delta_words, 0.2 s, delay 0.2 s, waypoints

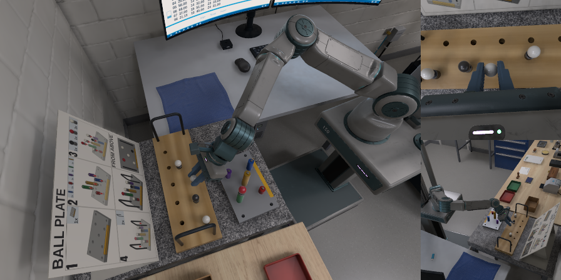R -62 664 272, -56 80 -21, -35 0 94, 21. Camera 1643, -1 85 53, 100 2 0

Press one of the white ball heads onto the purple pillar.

R right 80 up 37 away 20 ccw 6 close 21
